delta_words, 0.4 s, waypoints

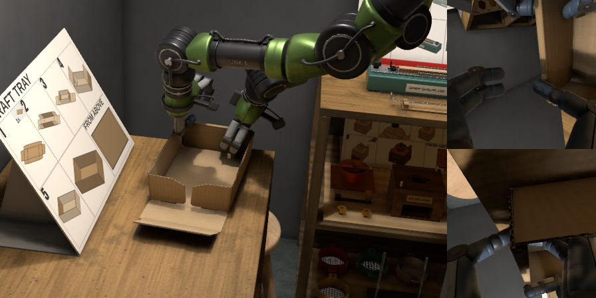R 55 808 1463, -36 93 2, -22 -7 -97, 6, tips 0 -13 130, 12 9 129, -12 9 132. L -16 737 1503, 31 62 73, -37 78 -50, 34, tips 0 23 127, 12 -28 130, -12 -28 130. Camera 1642, 3 48 87, 100 -6 0

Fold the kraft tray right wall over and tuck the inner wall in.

R left 1 down 1 tipaway 0 close 2t500500500m500499499 L right 3 down 3 tipaway 1 tipright 1 open 26t500534505i500500500m500500501
